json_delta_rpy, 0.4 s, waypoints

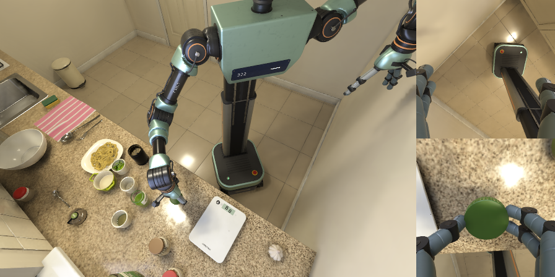R 458 -434 1012, 1 0 -100, -73 -69 0, 47, tips 0 -32 145, 12 33 146, -12 32 146. L 314 327 1318, 0 0 -100, 0 -100 0, 126, tips 0 75 145, 12 -74 147, -12 -74 147. Camera 712 -279 1815, -54 4 -84, 18 98 -8

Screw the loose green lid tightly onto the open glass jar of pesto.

{"right": {"position": {"x": -23.9, "y": -62.0, "z": 52.0}, "rotation": {"roll": 0.1, "pitch": 0.2, "yaw": 16.1}, "grip": 0.25, "thumb": {"thumb_x": 0.0, "thumb_y": 16.5, "thumb_z": -4.0}, "index": {"index_x": 0.0, "index_y": -14.5, "index_z": -3.0}, "middle": {"middle_x": 0.0, "middle_y": -12.5, "middle_z": -2.6}}, "left": {"position": {"x": -0.1, "y": -0.5, "z": 0.2}, "rotation": {"roll": 0.0, "pitch": -0.1, "yaw": 0.0}}}
